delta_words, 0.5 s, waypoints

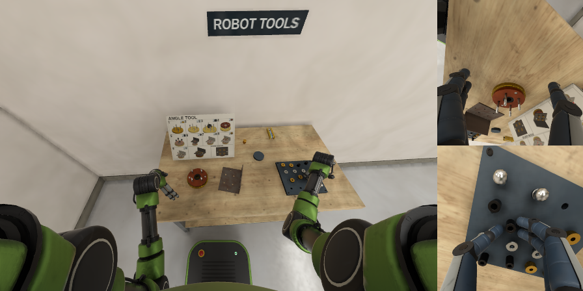R 554 809 407, 0 100 0, -87 0 -50, 23, tips 0 -21 146, 12 19 147, -12 20 147. L -262 749 319, 22 97 13, -50 0 86, 126, tips 0 75 145, 12 -74 147, -12 -74 147. Base. Head 0 52. Camera 846, 0 78 62, 100 0 0

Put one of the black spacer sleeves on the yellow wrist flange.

R down 1 close 14t500508500i500493500m500492500 L right 0 tipaway 0 B500500500 E500500
